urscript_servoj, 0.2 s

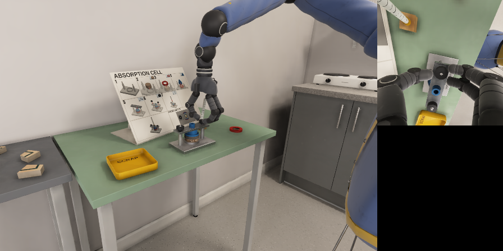R joints 123 21 -119 113 -63 21 0, 681 -30 86, 0 1 -100, -100 1 0, 29, tips 0 -26 158, 15 25 160, -15 25 160. Torso joints 546. Base. Camera 169 646 359, 62 -71 -33, -75 -66 1
servoj([2.1444, 0.3692, -2.0849, 1.9777, -1.0937, 0.3697, 0.0058])
rq_move(206)
set_thumb([0.000, -0.026, 0.158])
set_index([0.015, 0.025, 0.160])
set_middle([-0.015, 0.025, 0.160])
set_torso([0.546])
set_base([0.000, 0.000, 0.0000])

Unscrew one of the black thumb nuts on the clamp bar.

servoj([2.1151, 0.3852, -2.0414, 1.9761, -1.1408, 0.3549, 0.4312])
set_index([0.015, 0.026, 0.160])
